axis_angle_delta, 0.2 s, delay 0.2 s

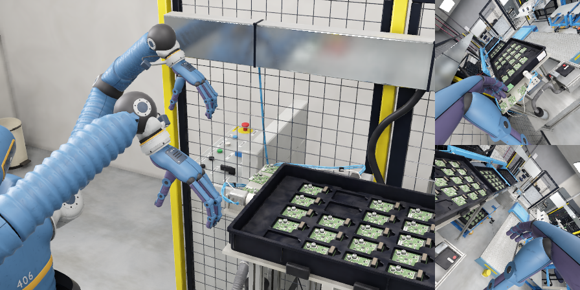R 633 25 253, 0 0 -100, 100 0 0, 116, tips 15 -27 139, 23 111 142, 6 111 142, -11 111 137. L 356 525 246, 0 0 -100, -100 0 0, 115, tips 15 27 139, 21 -111 142, 5 -95 141, -11 -102 138. Camera 1153 -809 885, -42 79 -44, 89 46 -2

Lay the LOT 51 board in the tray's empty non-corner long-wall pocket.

right position: 0.0 0.0 0.0; rotation: 0.64 -0.76 -0.10 0.1
left position: 0.0 0.0 0.0; rotation: 0.57 -0.80 -0.18 0.1; gripper: 8.5; thumb: 0.0 0.0 0.0; index: -0.6 0.0 0.0; middle: 0.1 6.0 -5.9; ring: 0.2 7.1 -6.7
